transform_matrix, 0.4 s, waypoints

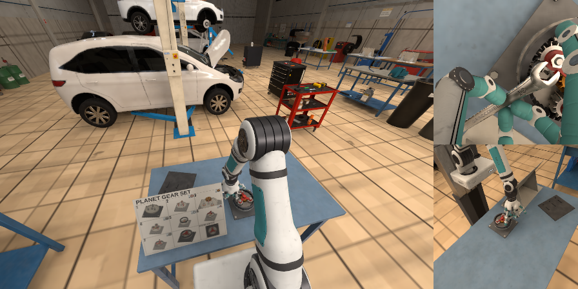R 511 -36 77, 13 -11 -99, -95 27 -16, 12, tips 0 -14 132, 89 -29 145, 8 11 133, -8 11 132, -89 -29 145. Base. Camera 26 167 883, 76 -18 -63, -23 -97 0
matrix: -0.283 -0.950 0.134 0.511 -0.957 0.270 -0.107 -0.036 0.065 -0.158 -0.985 0.077; gripper: 0.012; thumb: 0.000 -0.014 0.132; index: 0.089 -0.029 0.145; middle: 0.008 0.011 0.133; ring: -0.008 0.011 0.132; little: -0.089 -0.029 0.145
base: 0.000 0.000 0.000

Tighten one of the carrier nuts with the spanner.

matrix: -0.294 -0.947 0.132 0.510 -0.953 0.281 -0.115 -0.046 0.072 -0.159 -0.985 0.077; gripper: 0.000; thumb: 0.000 -0.008 0.128; index: 0.090 -0.029 0.145; middle: 0.008 0.006 0.131; ring: -0.006 0.007 0.129; little: -0.090 -0.030 0.144
